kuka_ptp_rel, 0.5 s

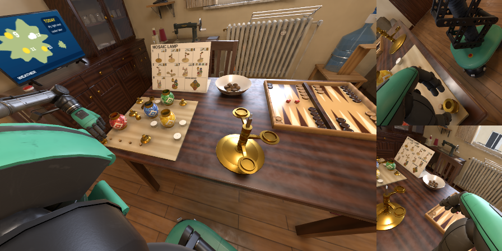R joints 83 64 -40 96 112 -80 -4, 512 -228 347, -10 37 -92, 73 66 19, 96, tips 15 -12 123, 21 106 124, 4 106 125, -13 107 122, -28 104 102. L joints 81 107 -97 62 135 -97 -136, 191 656 63, 0 0 -100, -10 99 0, 38, tips 15 -20 124, 23 -74 125, 7 -73 125, -10 -40 66, -21 -39 60. Torso joints 190. Base. Head 35 37. Camera 153 51 477, 52 46 -72, 57 -81 -11

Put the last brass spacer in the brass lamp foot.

L: PTP_REL {A1 -0.37, A2 -2.40, A3 -4.89, A4 -2.17, A5 2.71, A6 3.16, A7 -3.03}
L: GRIP(39.6)
